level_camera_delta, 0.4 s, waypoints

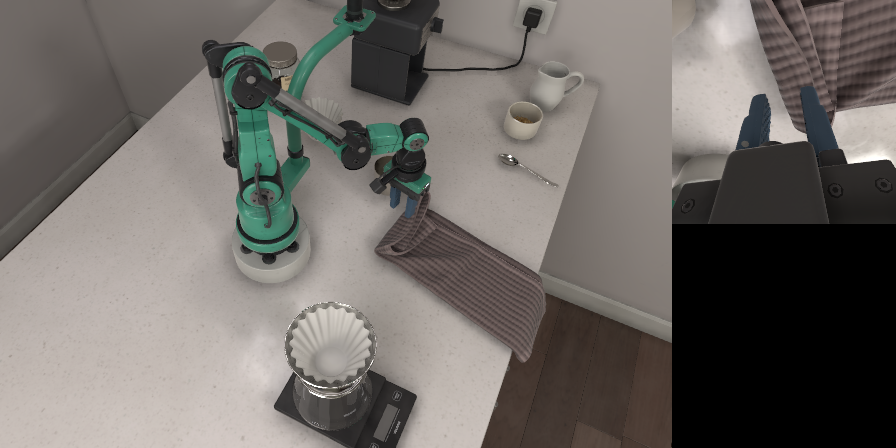R 120 759 608, 0 100 0, 74 0 -67, 24. Camera 841, 0 80 60, 100 0 0

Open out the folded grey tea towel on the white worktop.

R519468492500532500501
